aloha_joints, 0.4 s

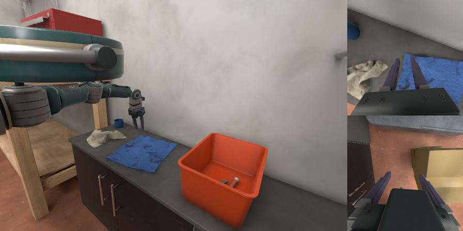R joints 89 5 -83 94 89 -97 88, 294 24 117, 0 0 -100, 0 -100 0, 80. L joints 89 124 -106 40 93 -64 -146, -131 696 68, -14 28 -95, 90 43 -1, 30. Torso joints 241. Camera 508 107 433, -53 79 -31, 82 57 5
[1.553, 2.157, -1.851, 0.695, 1.619, -1.125, -2.552, 0.37, 1.547, 0.093, -1.454, 1.633, 1.554, -1.687, 1.538, 1.00, 0.241]

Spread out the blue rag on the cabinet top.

[1.567, 2.131, -1.865, 0.650, 1.608, -1.102, -2.544, 0.37, 1.547, 0.091, -1.454, 1.630, 1.554, -1.687, 1.536, 1.00, 0.241]
